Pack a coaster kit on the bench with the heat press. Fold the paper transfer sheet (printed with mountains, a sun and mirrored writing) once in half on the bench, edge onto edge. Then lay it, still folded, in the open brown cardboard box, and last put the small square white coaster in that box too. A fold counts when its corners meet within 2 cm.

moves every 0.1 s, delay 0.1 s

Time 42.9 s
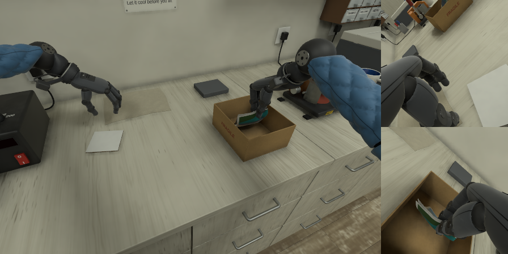C539 R553588373502600497460504591000t517541625i524553626m506551626r487548621e583554280 L430595389503600506403504476050t517486623i527420625m506420625r484420621e390534310

R502527495
R501523495
R501520495
R502515496
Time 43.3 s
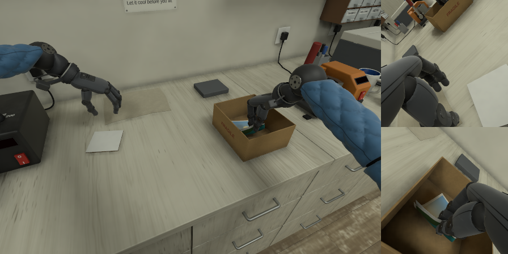C539 R554600372502600497460504591000t517541625i524553626m506551626r487548621e584562279 L430595389503600506403504476050t517486623i527420625m506420625r484420621e390534310

R502510496
R501504497
hold
hold
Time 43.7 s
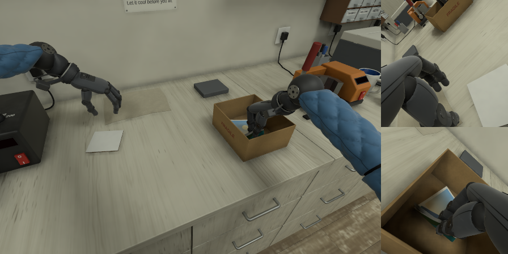C539 R554605371502600497460504591000t517541625i524553626m506551626r487548621e585565277 L430595389503600506403504476050t517486623i527420625m506420625r484420621e390534310

hold
R500498498
hold
R500497498
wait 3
Rt501515494i499490496m500496497r500502500 L501508499500500501500
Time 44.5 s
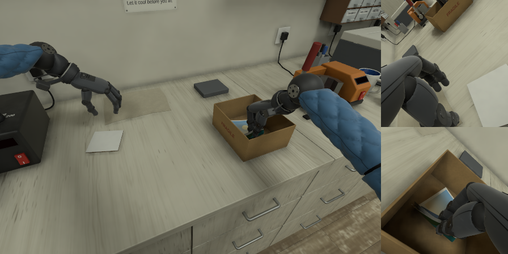C539 R554604371502600497460504591000t517541625i524553626m506551626r487548621e585565278 L430595389503600506403504476050t517486623i527420625m506420625r484420621e390534310

Rt500502498i500501500m500505499r499511501 L501519499
Rt500487499i501513499m500510498r499516501 L501524498500500501500
Rt500481499i502516500m500516500r498518500 L501523498500500501500e508504507
Rt500481500i502517500m500514500r499511499 L501518498
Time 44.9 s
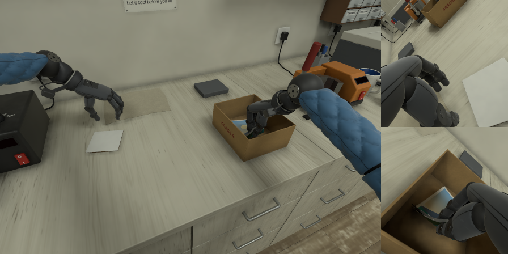C539 R554604371502600497460504591000t517540624i524556626m506555624r487556622e585565278 L430603389501600505403503476050t517486623i527420625m506420625r484420621e391536311

R501497498t500489499i501509499m500511500r499509499 L500512498
R501492498t500497500 L500508498
R500486498i500500499 L500504497
R500481497 L501501490500498500500
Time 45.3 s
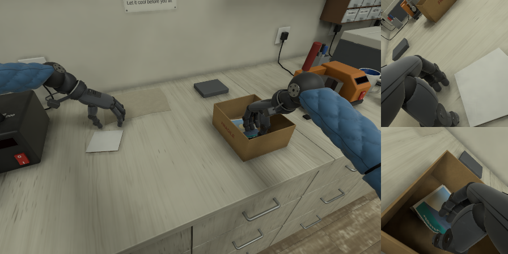C539 R554603371502600497460504591032t517522623i526571625m506570624r485570621e585564278 L430610389501600505403502476050t517486623i527420625m506420625r484420621e392537313

R501475497 L499499483500495501500e488494490
R501466497 L496499479500490501500
R500460497 L495499479500484500500
R500454495501499501500 L495499480500482499500
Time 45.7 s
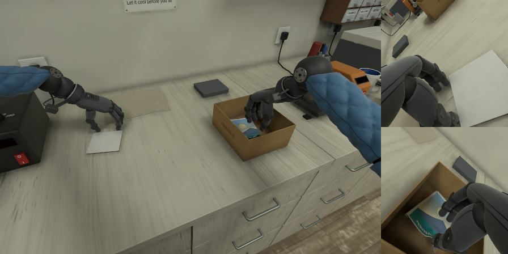C539 R554592371502600497460504591032t517523624i526571625m506571624r485571621e586560279 L429610384499600505405501468050t516486623i527420625m506420625r484420621e386535307

R501454490503499502500e510480500 L496499480500483500500
R503468480505498503500e524499490 L498499482500485500500
R504485471508496504500e533518482 L500499484500487500500
R504493466509496505500 L500499485500487500500t502501501
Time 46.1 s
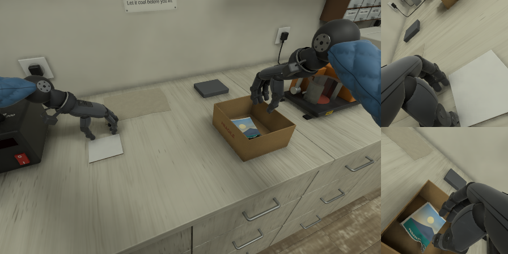C539 R554575367499600502458498591032t517523624i526571625m506571624r485571621e592554277 L428610376499600505417502445049t516486623i527420625m506420625r484420621e378537296

R504496460510495507500 L501499483500486500500
R504499454512494508500 L501500481500485499500
R505502449513494508500 L503500479500483500500
R504503447513494508500 L505500477499482500500
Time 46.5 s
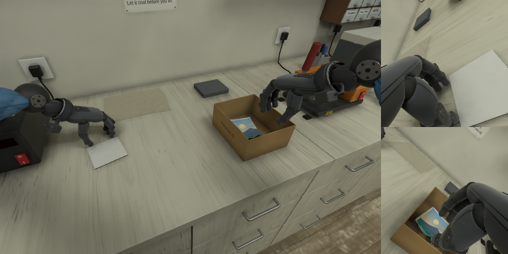C539 R556573351490598518452479585032t517523624i526571625m506571624r485571621e609567264 L428610370498600505430502428050t516486624i527420625m506420625r484420621e372546287

R499508449513494508500 L508500476500482500500
R494515451512493509500 L511500476500481500500t502501500
R491520452511493509500 L517500475500481500500
R489522454511494509500 L523500473500483500500t501501499
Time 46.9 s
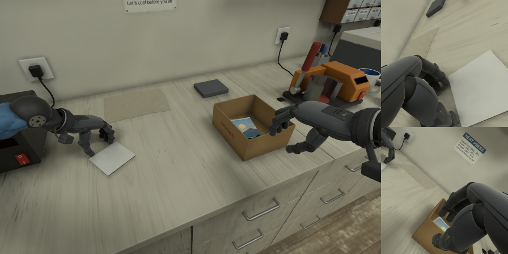C539 R555577329476590536449457574032t517523624i526571625m506571624r485571621e620583242 L432610361497600504453502412050t517486624i527420625m506420625r484420621e369557279

R489522458510494508500 L528500474500485500500
R490519463508495507500 L530499477500487501500
R492514472506496505500 L531499480500490501500t501501500e521430547
R495510480505497504500 L533499481500493500500
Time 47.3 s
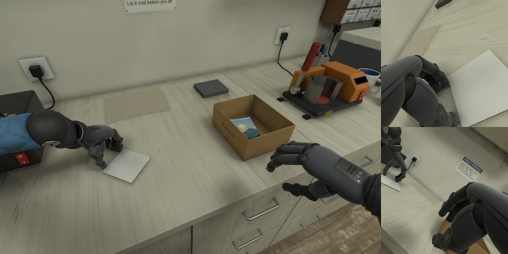C539 R549586312462580546449440562032t517523624i526571625m506571624r485571621e623593219 L444610350495600504474502403050t517487623i527420625m506420625r484420621e372546288

R497505488 L536499482499496499500t499500500
R498501495500499501500 L537499484499497499500e545465542
L537499486e547474538
L537499486500501500500t500499501
